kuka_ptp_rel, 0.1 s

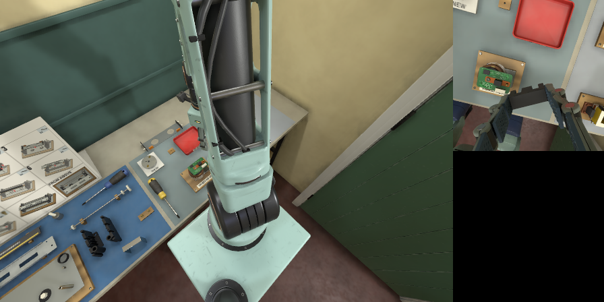R joints 20 14 -4 138 3 28 -58, 318 -128 167, 0 0 -100, 51 -86 0, 54. Torso joints 405. Base. Camera -30 89 744, 39 -35 -85, -67 -74 0

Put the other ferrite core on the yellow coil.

PTP_REL {A1 2.02, A2 0.83, A3 -1.35, A4 -1.36, A5 0.68, A6 0.55, A7 -0.62}
GRIP(45.1)
